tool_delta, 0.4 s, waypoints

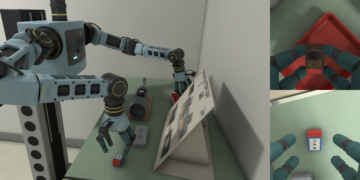R -54 422 536, 3 100 -1, -94 3 34, 51, tips 19 -35 131, 19 33 131, -19 33 131, -19 -33 131. L 288 422 1016, 30 95 -9, -69 16 -70, 20, tips 19 18 130, 19 -19 131, -19 -18 131, -19 18 130. Base. Camera 1269, 0 37 93, 100 -1 0

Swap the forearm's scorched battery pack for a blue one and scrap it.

R495501537497499500464t500518496i500475494m500475494r500525494 L492505528501500501485t500476489i500537478m500536478r500464479 B500500500
